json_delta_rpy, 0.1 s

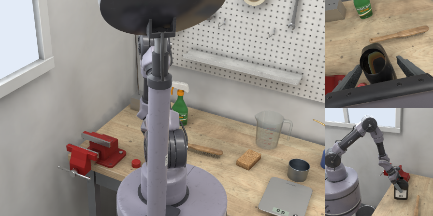R 267 -436 121, 8 -55 -83, -99 -14 0, 100. Camera -468 996 1228, 39 -77 -51, -88 -47 3

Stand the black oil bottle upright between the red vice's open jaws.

{"arm": {"position": {"x": 0.9, "y": -1.2, "z": -1.7}}}
